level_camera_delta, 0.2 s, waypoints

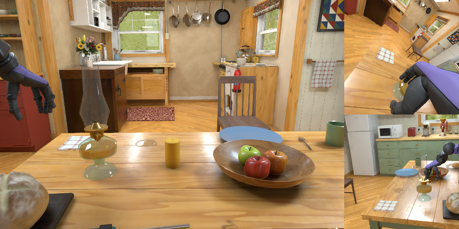R -393 163 642, 1 100 -1, 37 1 93, 57, tips 15 11 122, 21 83 123, 4 83 123, -12 83 120, -28 85 106. Base. Camera 390, 0 26 97, 100 1 0

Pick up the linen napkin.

R487479596501486500499t500500500i500499500m500500500r500501500l500500500
